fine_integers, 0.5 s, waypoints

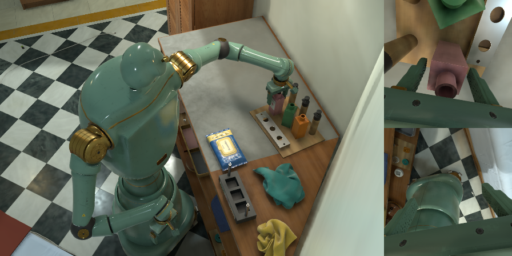R 300 -170 764, 0 0 -100, 0 -100 0, 110. L 321 613 898, 0 0 -100, -43 -90 0, 70. Base. Camera 873 -654 2423, -39 46 -79, 77 63 -2
30042,-16996,76392,31412,3,-18,11000,32081,61256,89833,-30605,6973,-17,7000,0,0,0

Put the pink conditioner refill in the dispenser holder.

30044,-17002,76376,31413,2,-15,11000,32079,61190,89806,-30594,6970,-41,3000,-4,-7,0
